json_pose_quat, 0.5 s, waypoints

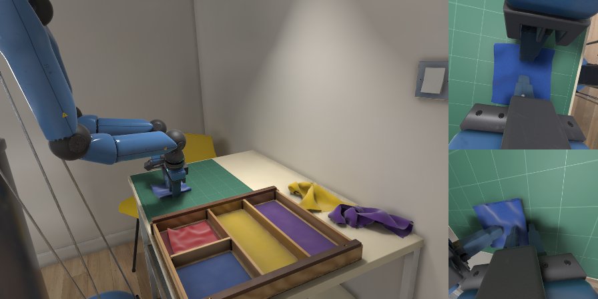R 415 -6 812, -2 34 -94, 4 -94 -34, 24. L 413 65 812, 0 -41 -91, -100 1 0, 0. Base. Camera 196 -1020 1286, 37 88 -31, 91 -41 -7
{"right": {"position": [0.415, -0.006, 0.812], "rotation": [0.175, -0.984, -0.024, 0.005], "gripper": 0.024}, "left": {"position": [0.413, 0.065, 0.812], "rotation": [0.146, 0.689, -0.694, 0.147], "gripper": 0.000}, "base": [0.000, 0.000, 0.000]}

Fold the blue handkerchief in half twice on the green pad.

{"right": {"position": [0.416, 0.001, 0.811], "rotation": [0.181, -0.983, -0.026, 0.005]}, "left": {"position": [0.413, 0.066, 0.809], "rotation": [0.146, 0.689, -0.694, 0.146]}}
